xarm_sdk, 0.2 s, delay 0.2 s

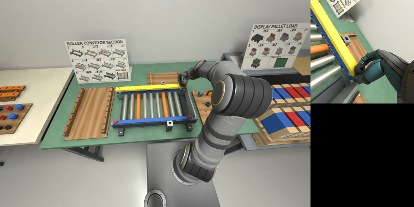R 517 -58 938, -1 -1 -100, 96 29 -2, 36, tips 12 15 104, 20 63 105, 5 64 105. Base. Camera 11 153 1466, 57 -4 -82, -7 -100 0
arm.set_servo_cartesian([517.1, -58.1, 938.2, -179.1, 0.6, 106.8])
arm.set_gripper_position(376)
arm.move_thumb(12.3, 15.2, 104.4)
arm.move_index(20.1, 63.4, 104.9)
arm.move_middle(5.4, 63.5, 105.1)
base.move(0.0, 0.0, 0.0)

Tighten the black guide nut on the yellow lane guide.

arm.set_servo_cartesian([519.2, -57.2, 940.4, -180.1, 0.0, 162.8])
arm.set_gripper_position(377)
arm.move_thumb(12.0, 14.8, 104.5)
arm.move_index(20.1, 62.9, 104.9)
arm.move_middle(5.5, 63.3, 105.0)
